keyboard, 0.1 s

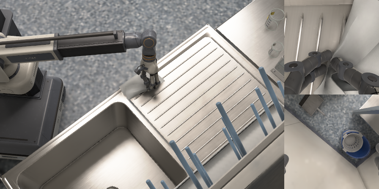R -846 1395 255, 0 100 0, 100 0 -9, 126, tips 0 -75 146, 12 74 147, -12 74 147. L 27 1497 720, 1 88 -47, -67 35 65, 1, tips 0 7 146, 12 -7 148, -12 -13 146. Camera 2418, 0 91 41, 100 0 0

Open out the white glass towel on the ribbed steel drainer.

L> a8 w5 i1 j1 x1
